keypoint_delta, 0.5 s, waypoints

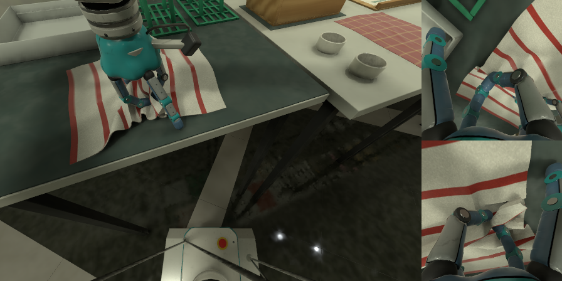R -116 217 239, -2 100 7, -70 4 -72, 0, tips 0 -7 120, 84 0 118, 0 5 118, -77 0 121. L -180 131 411, -3 100 8, 94 0 34, 0, tips 0 3 119, 77 0 121, 0 -2 118, -76 0 122. Base. Head 0 56. Camera 226, 0 83 56, 100 0 0

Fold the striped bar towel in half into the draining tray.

R501494500498501498498501499t500520485i492500504m500473477r502500501 L500500501504500502496500499t500482485i500500500m500525476r499500500 B500500500
